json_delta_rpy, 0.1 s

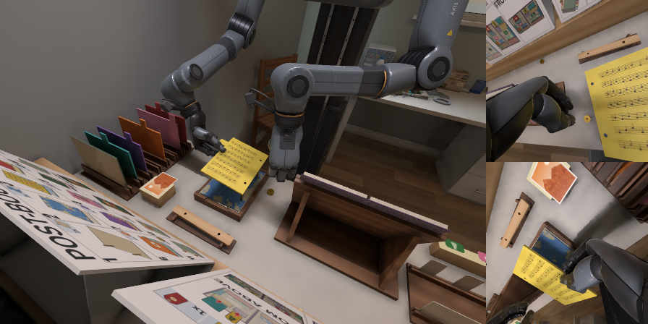R 471 -76 118, -16 96 -24, 4 -24 -97, 0, tips 17 39 123, 24 53 125, 6 53 124, -14 43 57. L 447 96 141, -39 -20 -90, -71 -55 43, 10, tips 17 -33 124, 25 -60 124, 6 -61 125, -14 -61 121. Base. Camera 861 274 513, -64 -43 -64, -61 79 8

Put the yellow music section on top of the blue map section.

{"right": {"position": {"x": -0.1, "y": -0.6, "z": -5.1}, "rotation": {"roll": -0.3, "pitch": -0.5, "yaw": -0.4}}}
